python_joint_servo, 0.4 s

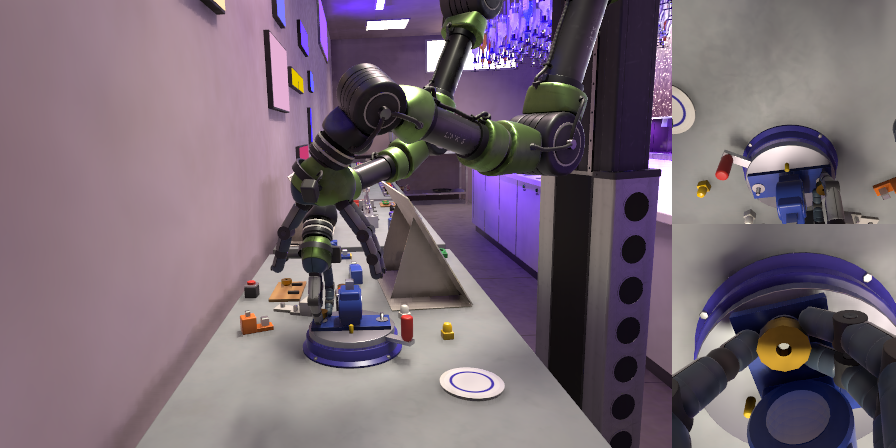R joints -27 23 54 33 -50 126, 565 76 71, -1 1 -100, -41 -91 0, 22, tips 0 -21 145, 12 17 146, -12 18 146. L joints 16 16 93 28 -80 136, 601 320 233, 0 0 -100, 86 -50 0, 126, tips 0 75 145, 12 -74 147, -12 -74 147. Torso joints 842. Base. Camera 743 989 415, -23 -96 -18, -97 24 -4
right.servo_j([-0.467, 0.408, 0.951, 0.574, -0.869, 2.192])
right.gripper.move(0.022)
right.move_thumb(0.000, -0.021, 0.145)
right.move_index(0.012, 0.017, 0.146)
right.move_middle(-0.012, 0.018, 0.146)
left.servo_j([0.286, 0.278, 1.621, 0.494, -1.398, 2.368])
left.gripper.move(0.126)
left.move_thumb(0.000, 0.075, 0.145)
left.move_index(0.012, -0.074, 0.147)
left.move_middle(-0.012, -0.074, 0.147)
torso.move(0.842)
base.move(0.000, 0.000, 0.000)

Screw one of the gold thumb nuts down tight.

right.servo_j([-0.477, 0.392, 0.974, 0.524, -0.824, 2.304])
right.gripper.move(0.017)
right.move_thumb(0.000, -0.019, 0.145)
right.move_index(0.012, 0.015, 0.145)
right.move_middle(-0.012, 0.016, 0.146)
